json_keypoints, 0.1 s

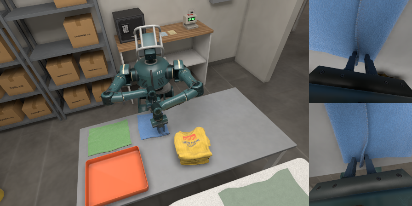R 286 5 827, -2 5 -100, 26 -96 -6, 25. L 481 48 825, 8 9 -99, -26 96 7, 26. Base. Camera 1266 86 1818, -74 -6 -68, 0 100 -9
{"right": {"points": [287.7, -1.6, 947.2, 279.7, 26.9, 828.7, 291.6, -17.0, 826.1]}, "left": {"points": [471.6, 37.3, 944.0, 475.4, 70.1, 826.5, 487.2, 26.2, 823.4]}, "base": [0.0, 0.0, 0.000]}

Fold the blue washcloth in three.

{"right": {"points": [284.6, 5.0, 945.4, 279.4, 27.5, 825.5, 291.4, -16.4, 825.4]}, "left": {"points": [469.2, 42.6, 943.3, 475.2, 69.8, 824.4, 487.0, 25.8, 823.6]}, "base": [0.0, 0.2, 0.000]}
